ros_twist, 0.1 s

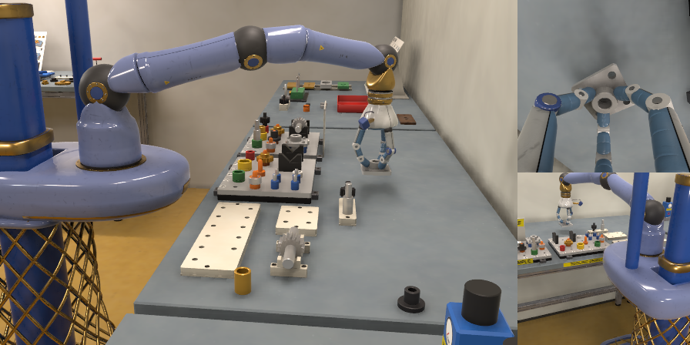R 679 176 55, 0 0 -100, -56 83 0, 28, tips 0 -20 146, 20 12 146, -19 11 146. Base. Camera 578 -1182 446, -14 94 -30, 99 14 -1

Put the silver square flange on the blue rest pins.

twist: {linear: {x: -0.022, y: -0.004, z: 0.098}, angular: {x: 0.00, y: 0.00, z: 0.00}}
gripper: {position: 0.013}
thumb: {thumb_x: 0.000, thumb_y: 0.000, thumb_z: 0.000}
index: {index_x: 0.000, index_y: 0.000, index_z: 0.000}
middle: {middle_x: 0.000, middle_y: 0.000, middle_z: 0.000}
cmd_vel: {linear: {x: 0.000, y: 0.000}, angular: {z: 0.00}}
